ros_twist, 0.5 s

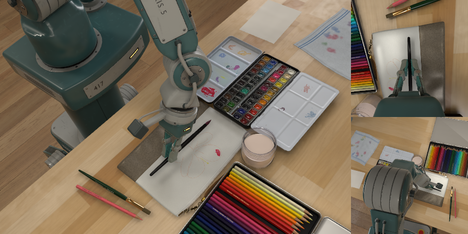R 392 -76 35, -1 -42 -91, -99 14 -5, 6. Camera 662 -284 628, -43 39 -81, 79 61 -13

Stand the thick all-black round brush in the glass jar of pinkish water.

twist: {linear: {x: 0.000, y: 0.002, z: 0.039}, angular: {x: 0.00, y: 0.00, z: 0.00}}
gripper: {position: 0.000}
